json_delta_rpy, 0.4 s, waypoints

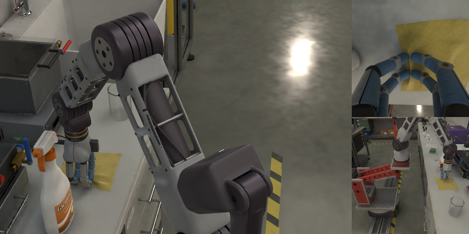R 689 -345 863, 0 0 -100, 6 -100 0, 2, tips 18 -10 144, 18 8 144, -18 8 144, -18 -8 144. Camera 213 774 1904, 16 -80 -58, -98 -18 -1

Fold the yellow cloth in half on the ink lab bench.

{"arm": {"position": {"x": 0.0, "y": -0.3, "z": 7.3}, "rotation": {"roll": -0.1, "pitch": 0.1, "yaw": -0.1}, "grip": 0.00, "thumb": {"thumb_x": 0.0, "thumb_y": 2.8, "thumb_z": 0.0}, "index": {"index_x": 0.0, "index_y": -2.9, "index_z": -0.9}, "middle": {"middle_x": 0.0, "middle_y": -3.0, "middle_z": 0.1}, "ring": {"ring_x": 0.0, "ring_y": 3.1, "ring_z": 0.0}}}
